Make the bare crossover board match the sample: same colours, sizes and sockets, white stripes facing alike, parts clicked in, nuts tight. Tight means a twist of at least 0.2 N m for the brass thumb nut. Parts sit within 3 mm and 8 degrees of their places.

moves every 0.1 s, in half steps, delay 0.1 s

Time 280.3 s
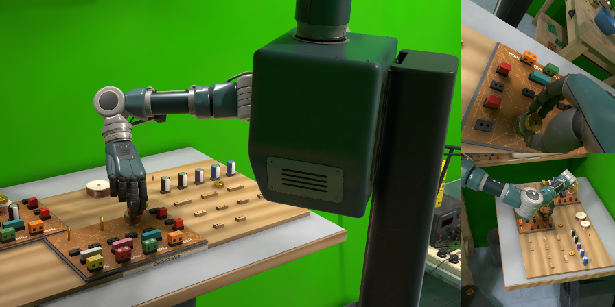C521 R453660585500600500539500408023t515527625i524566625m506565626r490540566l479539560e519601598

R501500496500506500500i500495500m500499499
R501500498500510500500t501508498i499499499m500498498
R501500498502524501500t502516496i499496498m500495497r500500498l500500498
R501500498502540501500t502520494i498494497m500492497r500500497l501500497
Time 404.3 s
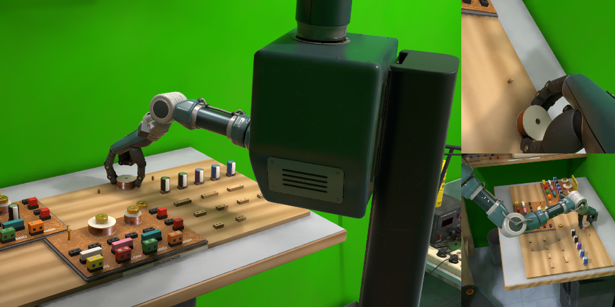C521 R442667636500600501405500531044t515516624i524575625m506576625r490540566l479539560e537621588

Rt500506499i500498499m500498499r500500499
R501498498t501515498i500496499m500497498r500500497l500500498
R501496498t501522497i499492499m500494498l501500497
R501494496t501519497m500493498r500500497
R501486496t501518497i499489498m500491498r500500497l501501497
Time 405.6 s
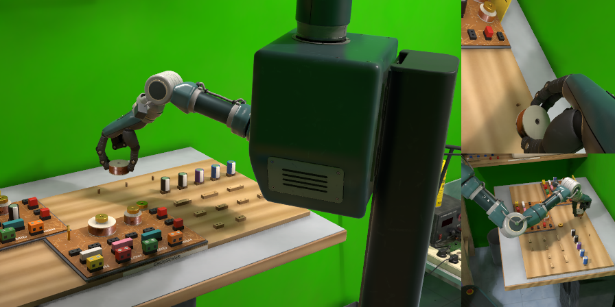C521 R439653623500600501402499521040t515518624i524574625m506574625r490541557l478540552e538620590

R466502367498470499500
R463498368500470500500
R464498371500470500500t502519496r499501499l500501499
R466496371498470499500
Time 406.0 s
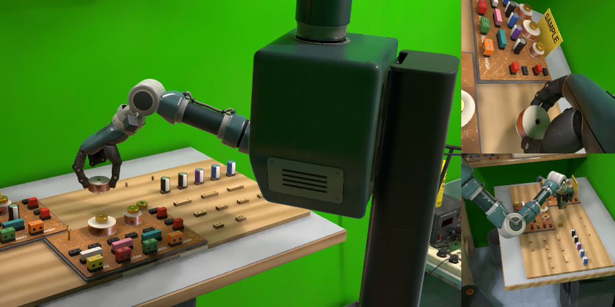C521 R432653597500600501400500500040t515518624i524574625m506574625r490542557l478541552e534624585

R467498374498474499500
R472500386500480500500
R477502402499484502500
R486510432
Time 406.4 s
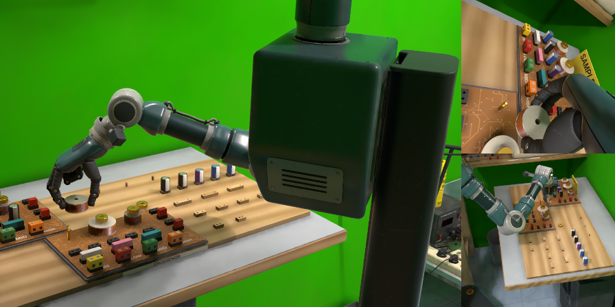C521 R425653571500600501402500482040t516518624i524574625m506574625r490542556l478542551e527627580

R492518460500496500500
R498516480
hold
hold
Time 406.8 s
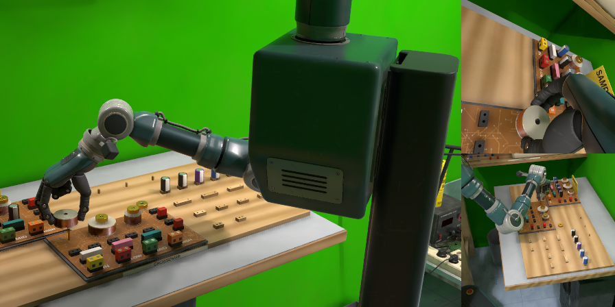C521 R422656562500600501402500478040t516518624i524574625m506574625r490542556l478542551e524630576

hold
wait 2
R503496499
hold
R503498499
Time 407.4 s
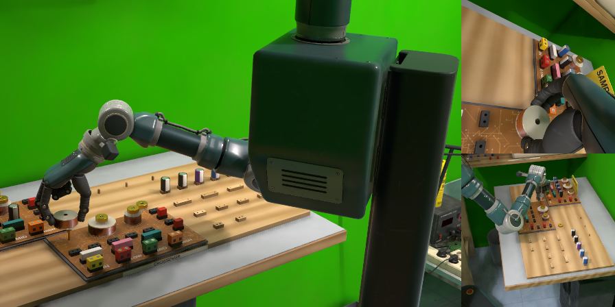C521 R423656562500600500402500478040t516518624i524574625m506574625r490542556l478542551e524630576

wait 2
R502500501
R504502501
R504504501
R501504498
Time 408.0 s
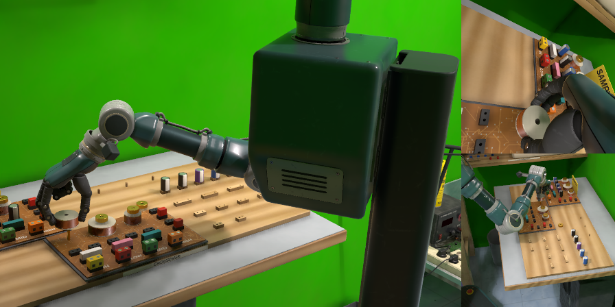C521 R423656562500600500402500478040t516518624i524574625m506574625r490542556l478542551e525630576

R501506498
R501506496
R501506496
hold
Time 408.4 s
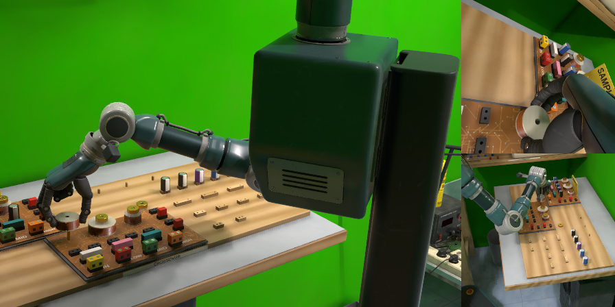C521 R423658562500600500402500478040t516518624i524573625m506573625r490542556l478542551e525630576

hold
R501508498
R501516498
R501524498
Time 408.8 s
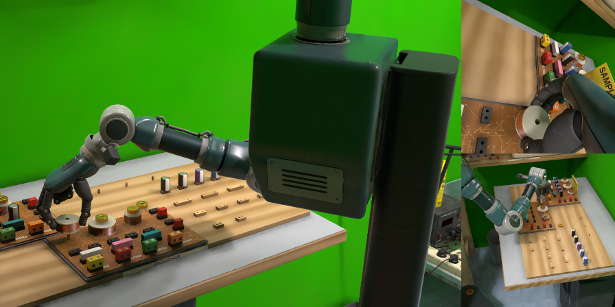C521 R423659562500600500402500478040t516518624i524573625m506573625r490542556l478542551e525630576

R503524499
R503530499500500500500
R501520498
R501510496
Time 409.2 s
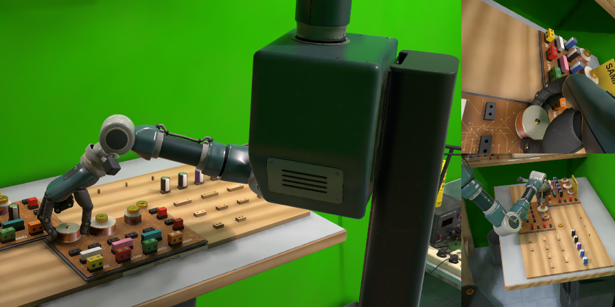C521 R423664563500600500402500478040t516517624i524573625m506573625r490542556l478542551e526631575

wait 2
R501498498
Rt500515497i499493499m500495498r500501500
R501494498t500505500i500498500m500498500r500501500
R501488498t500499500i500501500m500501500r500499500
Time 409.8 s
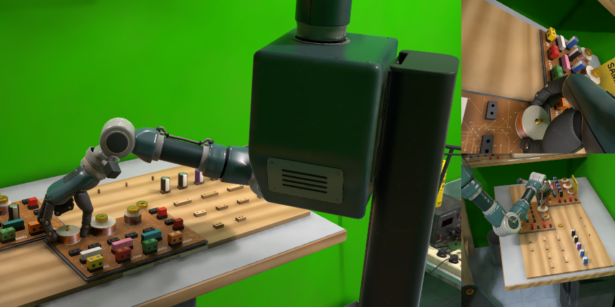C521 R423665562499600500402500478040t516518624i524573625m506573625r490542556l478542551e527632574

R501478496t500499500i500501500m500501500r500499500
R503468499t500498500i500502500m500502500
R508456507500496500500t500498500i500502500m500502500
R517450520500492500500t500495500i500506500m500507500r500500501l500499501e501484521
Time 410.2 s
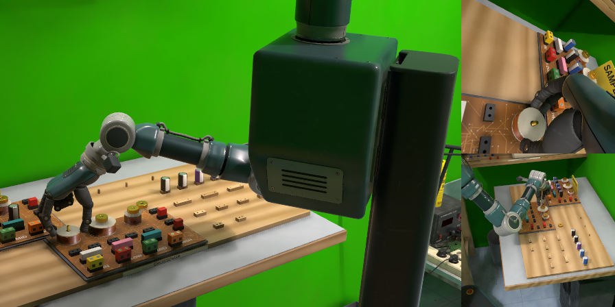C521 R423661562499600500402500478044t516515624i524575625m506575625r490542556l478542551e526631575

R535460549500484500500i500506500m500507500r500498503l501497503e522476535
R552476574500476500500r500499506l501497504e541468547
R565490593501470498500i499503500r500499504l501499505e552462553
R568498594501466498500t499500500r500500503l500500504
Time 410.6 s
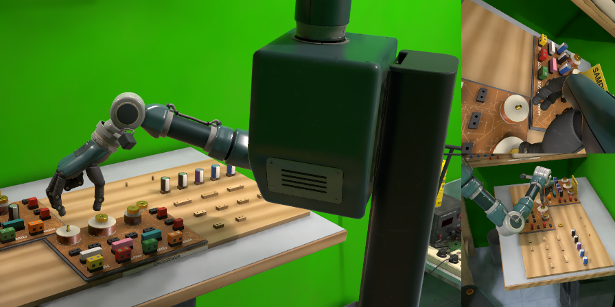C521 R429654572499600501405499468055t516511624i524581625m506582626r490540559l478539553e531626582

R566500593500464500500r500500502
R565502593500464500500r500500502l500500502
R565502593500466500500r500500502
R564506588501468498500r500500502l501500502
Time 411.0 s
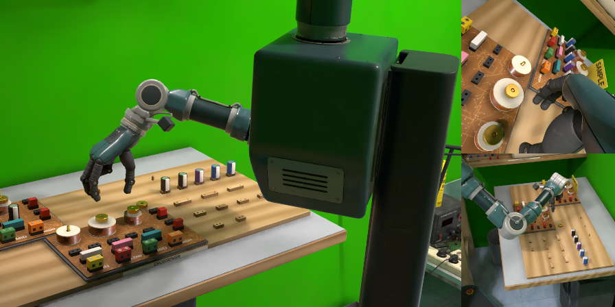C521 R443654592499600500416500445056t515511624i523582625m506582626r490540563l478539557e540618591

R553520570501472498500r500500502
R537534548500478500500r500500502
R520540523500486500500
R509536505501492498500
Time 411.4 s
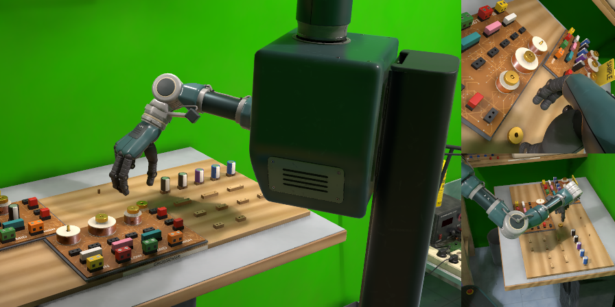C521 R453658607499600500429499430056t515511624i523582625m506582626r490540565l479539559e543614594

R503522497501496498500
hold
hold
R501498496
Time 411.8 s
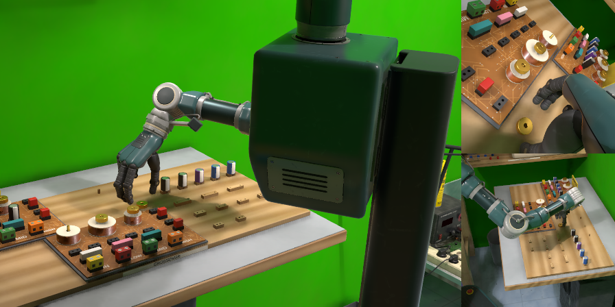C521 R454663608500600500431500427056t515511624i523582625m506582626r490540566l479539559e542615593

R501500496t500503500i500497500m500497500
R503510497t500505500i500495500m500495500
R506518496m500495500
R506522496t500504500i500495500m500495500
R503520497t500504500i500495500m500495500
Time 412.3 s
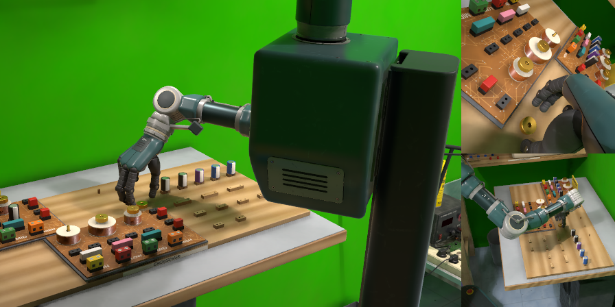C521 R455665608500600500431500427048t515515625i523578625m506577626r490540566l479539559e542616593

R501514496t500504500
Rt500500499i501500500m500499500
Rt500505499i500497500m500497499r500500499
Rt500502500i500499500m500499500r500500501
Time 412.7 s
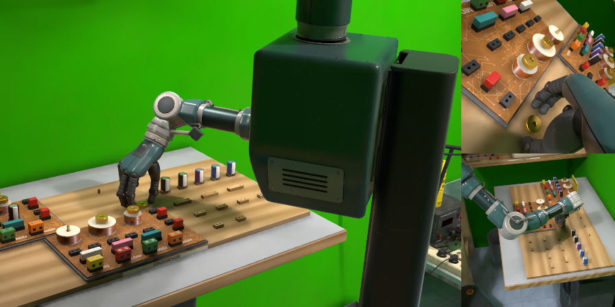C521 R455668607500600500431500427041t515518624i524574625m506573626r490540566l479539559e542617592

R503496499t500504500i500498500m500497499r501500500
R503486499t500500501i500501500m500501500r500500501
R501472498
R501458498t500499500
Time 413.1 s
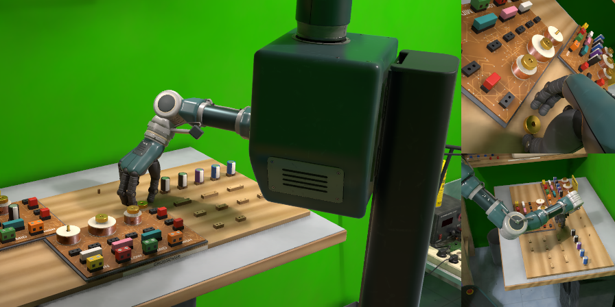C521 R455666608500600500431500427036t515521624i524573625m506572625r490540566l479539559e542616592

R501452498
R501456496
R501466496
R503480497
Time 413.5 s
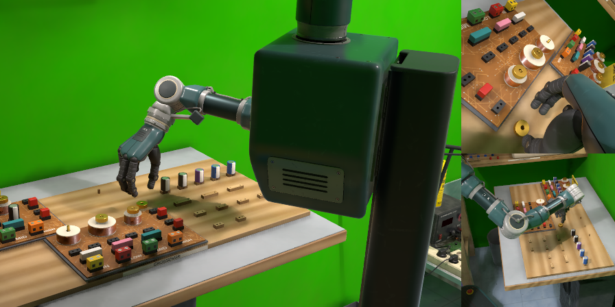C521 R455658608500600500431500427037t515521624i524573625m506573625r490540566l479539559e543614594

hold
hold
hold
R499510497
R499522497
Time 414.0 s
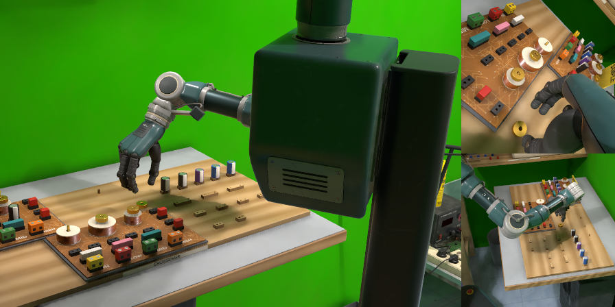C521 R455656608500600500431500427038t515521624i524573625m506573625r490540566l479539559e544613595

R501528498
R503524499
R501514498
hold
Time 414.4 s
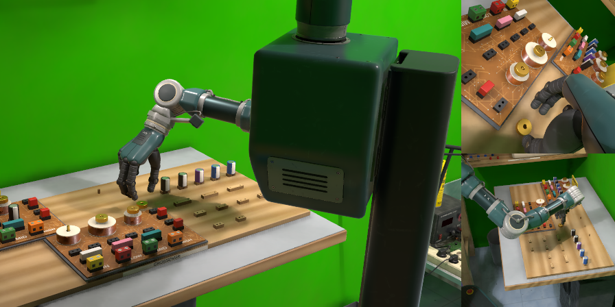C521 R455661608500600500431500427038t515521624i524573625m506573625r490540566l479539559e543615594

hold
hold
R503510499
R503522499
R503528499
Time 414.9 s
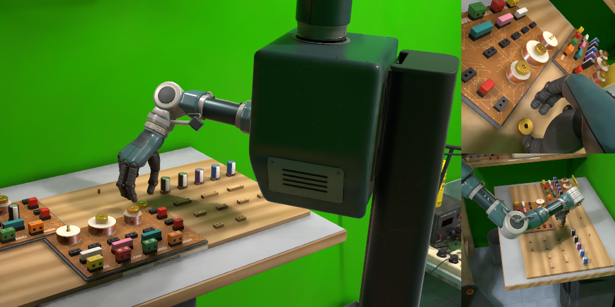C521 R455663608500600500431500427038t515521624i524573625m506573625r490540566l479539559e543615593

R503524499
R503514499
hold
hold
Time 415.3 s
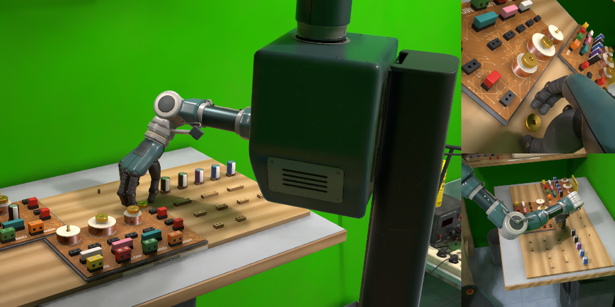C521 R455668608500600500431500427038t515521624i524573625m506573625r490540566l479539559e542617592

R501498496
R502500494
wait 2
R501498498
hold
Rt500503500i500497500m500498500
Rt500505500i500495500m500496500
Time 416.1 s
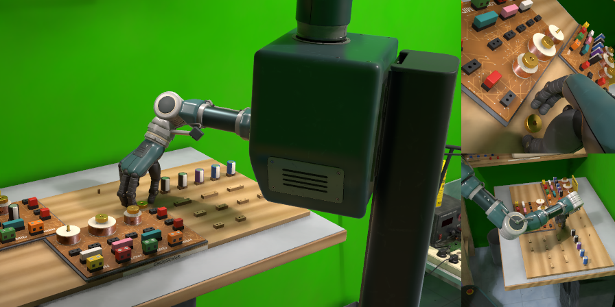C521 R455668608500600500431500427038t515521624i524573625m506573625r490540566l479539559e542617592

Ri500495500m500496500
Rt500504500i500495500m500496500
Rt500503500i500495500m500496500
Rt500503500i500495500m500496500
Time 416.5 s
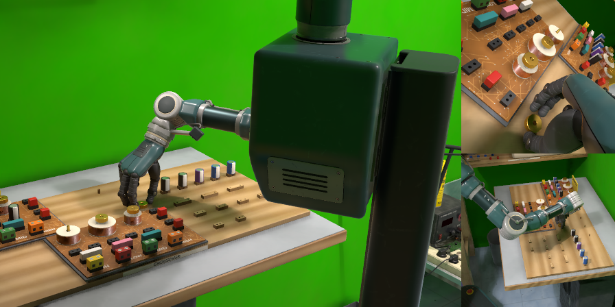C521 R455668608500600500431500427028t515525624i524568625m506569625r490540566l479539559e542617592

Rt500504500i500495500m500496500
Rt500504500i500495500m500496500
Rt500499500i500499500m500496500
Rt500501500i500498500m500499500
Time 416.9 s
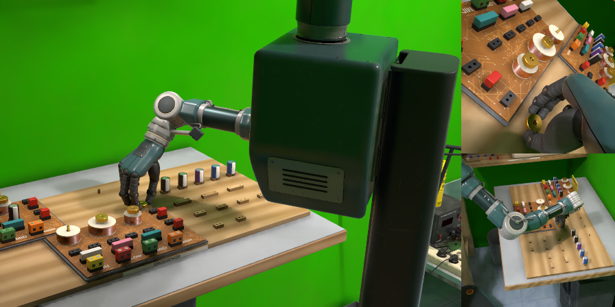C521 R455668608500600500431500427020t515528625i524563626m506564625r490540566l479539559e542617592

Rt500506498i499497499m500499499r500500499l500500499
Rt501510498i499496499m500499499r500500497l500500497
Rt501508498
R501496496m500497499r500500497
R501488496i500495499r500500497l501501498
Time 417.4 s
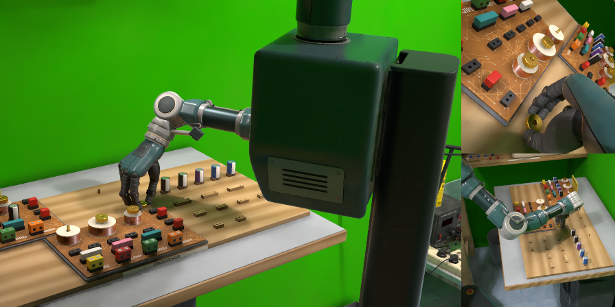C521 R455668608500600500431500427019t515529624i524563626m506564625r490540564l479539557e542617592

R501474496502498501500l501501498
R499454496502494501500t500507499r500500497l500501498
R494436487500486500500l500500498
R474436462498466499500r500501498l500500498
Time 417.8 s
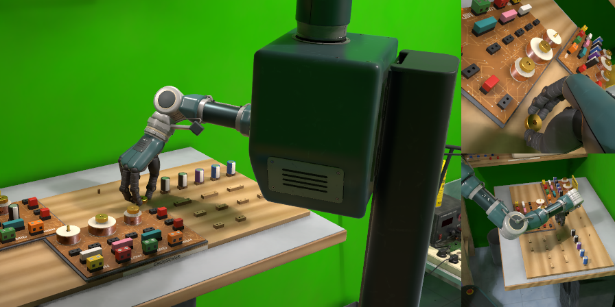C521 R455663608500600501433500426019t515529624i524562626m506563625r490540561l479540555e543615593

R455448433500446500500t501508498r500501498l500501498
R442472414500432500500m500497499
R439490409500426500500t501509498i499495498r500501498
R437496408500424500500m500496499l500500499
